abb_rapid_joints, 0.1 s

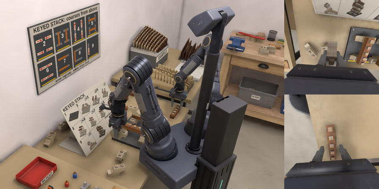R joints 20 33 3 117 -43 31 -95, 384 -307 60, 0 0 -100, 91 41 0, 50. L joints -7 3 -16 138 -28 39 39, 274 260 159, 1 -3 -100, 44 -90 3, 29. Torso joints 534. Base. Camera -668 946 1105, 64 -57 -52, -63 -77 6
T_ROB_R: MoveAbsJ [20.1,32.7,2.5,117.0,-42.9,31.2,-94.9], vmax, fine, tool0;
T_ROB_R: g_MoveTo 50.1;
T_ROB_L: MoveAbsJ [-6.9,3.0,-16.5,138.1,-28.3,38.8,38.7], vmax, fine, tool0;
T_ROB_L: g_MoveTo 29.1;
Set_torso [534.3];
Set_base [0.0,0.0,0.0];

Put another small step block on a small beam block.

T_ROB_L: MoveAbsJ [-13.5,4.9,-11.2,140.0,-29.1,40.1,50.9], vmax, fine, tool0;
T_ROB_L: g_MoveTo 0.0;
Set_base [0.0,-0.1,0.0];
